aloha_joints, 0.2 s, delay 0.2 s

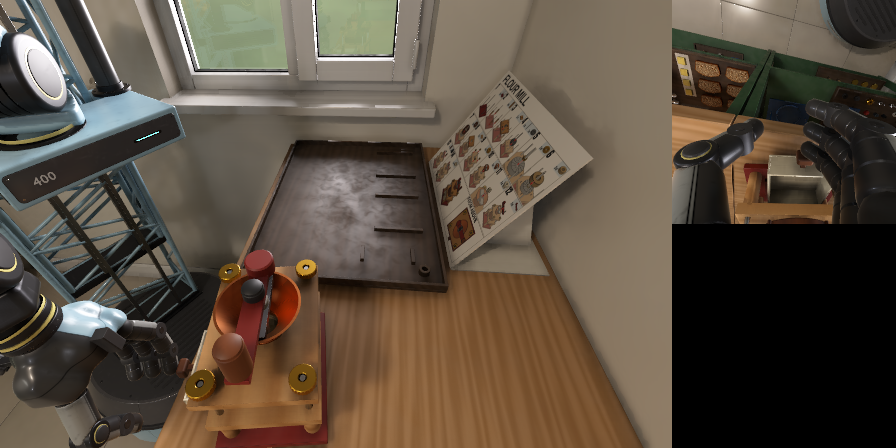R joints 41 36 21 127 -6 14 -148, 563 -163 887, 15 14 -98, -63 78 1, 49, tips 0 -37 175, 30 34 178, 0 34 178, -30 34 178. Torso joints 555. Camera 912 -141 1364, -46 60 -66, 81 59 -3
[0.724, 0.634, 0.364, 2.222, -0.102, 0.239, -2.587, 0.32, 0.000, -0.037, 0.175, 0.030, 0.034, 0.178, 0.000, 0.034, 0.178, -0.030, 0.034, 0.178, 0.555]

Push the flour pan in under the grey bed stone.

[0.703, 0.635, 0.361, 2.214, -0.100, 0.242, -2.572, 0.32, 0.000, -0.037, 0.175, 0.030, 0.035, 0.178, 0.000, 0.034, 0.178, -0.030, 0.034, 0.178, 0.555]
